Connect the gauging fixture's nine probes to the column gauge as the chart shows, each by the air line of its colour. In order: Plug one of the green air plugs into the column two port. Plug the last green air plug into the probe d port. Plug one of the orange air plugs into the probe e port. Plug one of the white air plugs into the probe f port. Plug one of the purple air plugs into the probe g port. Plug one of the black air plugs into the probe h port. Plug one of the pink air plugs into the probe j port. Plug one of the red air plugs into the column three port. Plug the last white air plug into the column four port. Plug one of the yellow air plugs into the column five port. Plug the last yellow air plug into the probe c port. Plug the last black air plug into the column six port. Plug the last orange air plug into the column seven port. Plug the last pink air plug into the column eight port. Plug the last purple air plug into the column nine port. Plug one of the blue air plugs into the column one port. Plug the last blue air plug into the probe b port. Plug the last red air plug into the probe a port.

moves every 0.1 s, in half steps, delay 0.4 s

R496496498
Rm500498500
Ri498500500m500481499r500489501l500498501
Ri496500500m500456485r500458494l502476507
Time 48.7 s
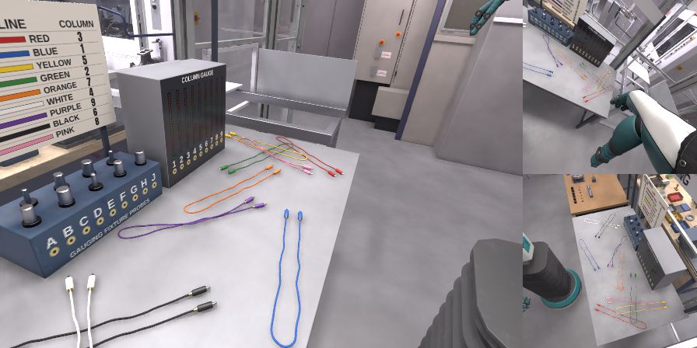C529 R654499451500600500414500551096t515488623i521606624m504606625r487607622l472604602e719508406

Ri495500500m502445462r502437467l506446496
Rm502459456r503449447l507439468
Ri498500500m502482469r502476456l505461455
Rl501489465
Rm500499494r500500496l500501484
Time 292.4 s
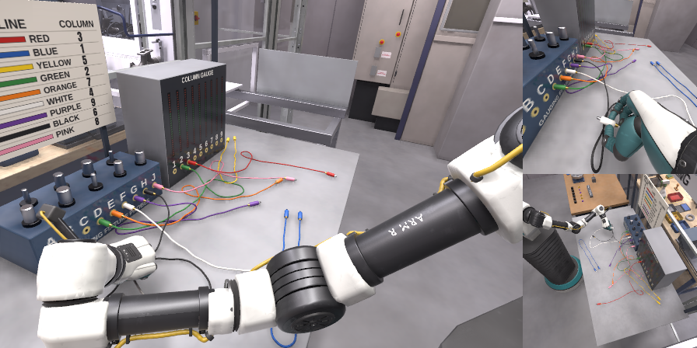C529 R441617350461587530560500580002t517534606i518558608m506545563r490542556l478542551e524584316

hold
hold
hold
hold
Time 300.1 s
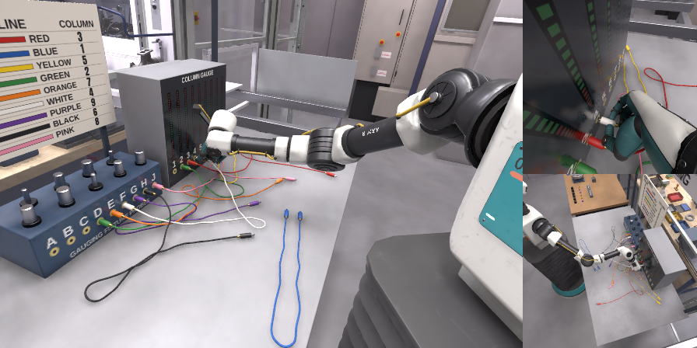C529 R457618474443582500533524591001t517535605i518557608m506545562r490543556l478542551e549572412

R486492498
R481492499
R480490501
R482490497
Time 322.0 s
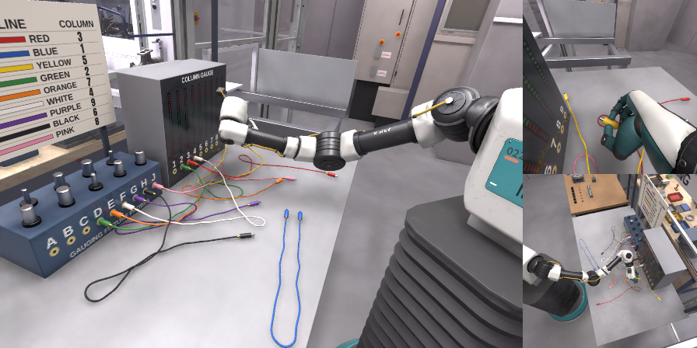C529 R488604495466585542578500563002t519535607i518558608m506546562r490543556l478542551e560586444

hold
hold
hold
R492500488499494502500
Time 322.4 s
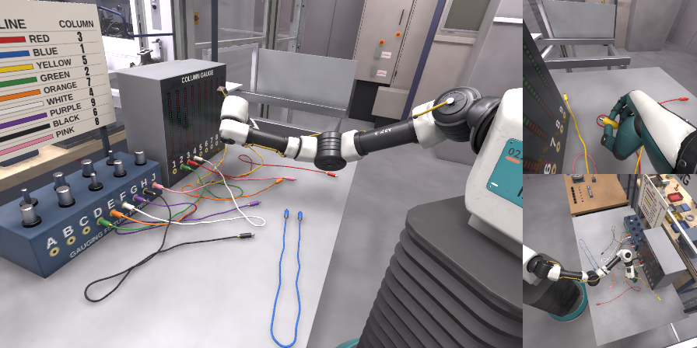C529 R489602494466584542578500563002t519535607i518558608m506546562r490543556l478542551e561586444

R480506481496488505500
R472512473491476507500
R471516475488468508500
R471520475488462508500
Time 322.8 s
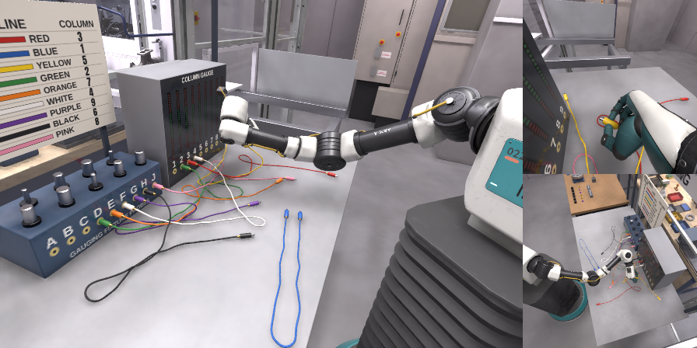C529 R489603494466584542578500563002t519535607i518558608m506546562r490543556l478542551e561586444

R469520474486462507500
R466522473486462507500t501506497
R463522474484462507500
R464524477484460507500t501507497i501494497
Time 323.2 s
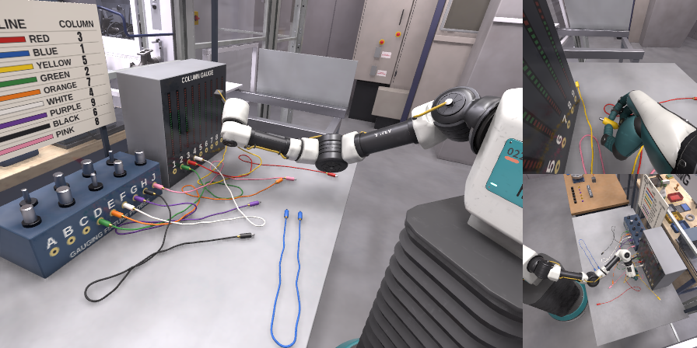C529 R482606489456585530566507575002t519535607i518558608m506546562r490543556l478542551e562588444

R463524478485462505500t501508496i501493496
R460524486490474504500t501509496i501492496
R458522491t502510495i502491495
R469516496t502511494i502490494
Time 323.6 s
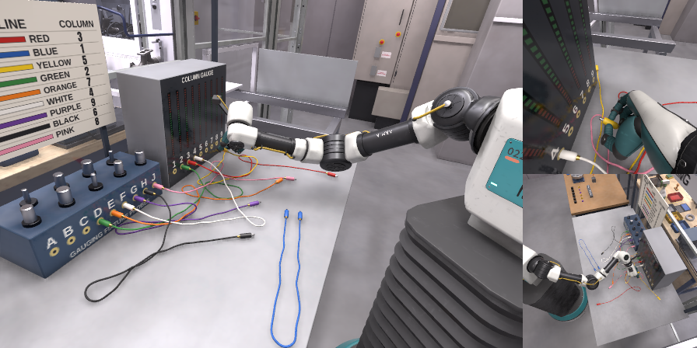C529 R474611483447585509544518588001t519535606i518558608m506546562r490543556l478542551e566589448

R482508497500500500500
Rt501509496i502491495
Rt501506498i501494497
R504496502t501504498i501495497
